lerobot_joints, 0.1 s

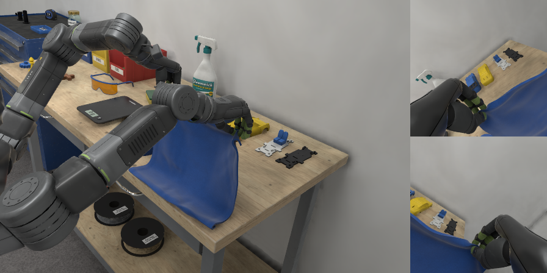R joints 132 -3 -82 44 -93 47 -164, 716 145 204, 39 31 -87, 68 54 49, 0, tips 18 43 123, 21 57 126, 4 51 125, -13 47 122, -27 49 109. L joints -8 141 58 90 92 -98 78, 539 306 214, 10 7 -99, -72 -68 -12, 0, tips 16 -40 124, 23 -54 126, 5 -52 125, -13 -48 122, -28 -49 110. Torso joints 109. Camera 632 -619 595, 1 88 -47, 100 3 8
{"right_j1.pos": 131.5, "right_j2.pos": -2.6, "right_j3.pos": -82.0, "right_j4.pos": 44.1, "right_j5.pos": -92.8, "right_j6.pos": 47.1, "right_j7.pos": -163.6, "right_grip.pos": 0, "right_thumb_x.pos": 17.7, "right_thumb_y.pos": 43.0, "right_thumb_z.pos": 123.0, "right_index_x.pos": 20.9, "right_index_y.pos": 57.1, "right_index_z.pos": 126.3, "right_middle_x.pos": 3.7, "right_middle_y.pos": 50.8, "right_middle_z.pos": 125.1, "right_ring_x.pos": -13.0, "right_ring_y.pos": 47.4, "right_ring_z.pos": 121.7, "right_little_x.pos": -27.2, "right_little_y.pos": 48.7, "right_little_z.pos": 109.4, "left_j1.pos": -8.2, "left_j2.pos": 140.6, "left_j3.pos": 58.4, "left_j4.pos": 90.3, "left_j5.pos": 92.2, "left_j6.pos": -97.9, "left_j7.pos": 77.7, "left_grip.pos": 0, "left_thumb_x.pos": 16.1, "left_thumb_y.pos": -39.6, "left_thumb_z.pos": 124.0, "left_index_x.pos": 22.8, "left_index_y.pos": -53.9, "left_index_z.pos": 126.2, "left_middle_x.pos": 4.7, "left_middle_y.pos": -51.9, "left_middle_z.pos": 125.2, "left_ring_x.pos": -12.5, "left_ring_y.pos": -47.5, "left_ring_z.pos": 122.1, "left_little_x.pos": -27.6, "left_little_y.pos": -49.1, "left_little_z.pos": 109.6, "t1.pos": 108.9}

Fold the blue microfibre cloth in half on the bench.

{"right_j1.pos": 131.9, "right_j2.pos": -4.1, "right_j3.pos": -84.4, "right_j4.pos": 42.0, "right_j5.pos": -90.9, "right_j6.pos": 45.2, "right_j7.pos": -164.1, "right_grip.pos": 0, "right_thumb_x.pos": 20.1, "right_thumb_y.pos": 72.7, "right_thumb_z.pos": 107.0, "right_index_x.pos": 19.1, "right_index_y.pos": 34.2, "right_index_z.pos": 116.0, "right_middle_x.pos": 4.5, "right_middle_y.pos": 41.9, "right_middle_z.pos": 120.0, "right_ring_x.pos": -13.0, "right_ring_y.pos": 47.3, "right_ring_z.pos": 121.7, "right_little_x.pos": -27.0, "right_little_y.pos": 48.7, "right_little_z.pos": 109.4, "left_j1.pos": -8.6, "left_j2.pos": 139.9, "left_j3.pos": 57.7, "left_j4.pos": 90.5, "left_j5.pos": 91.6, "left_j6.pos": -97.6, "left_j7.pos": 77.5, "left_grip.pos": 0, "left_thumb_x.pos": 19.2, "left_thumb_y.pos": -72.8, "left_thumb_z.pos": 106.7, "left_index_x.pos": 18.8, "left_index_y.pos": -32.2, "left_index_z.pos": 115.9, "left_middle_x.pos": 5.0, "left_middle_y.pos": -42.3, "left_middle_z.pos": 119.9, "left_ring_x.pos": -12.5, "left_ring_y.pos": -48.1, "left_ring_z.pos": 122.0, "left_little_x.pos": -27.5, "left_little_y.pos": -49.4, "left_little_z.pos": 109.6, "t1.pos": 107.0}
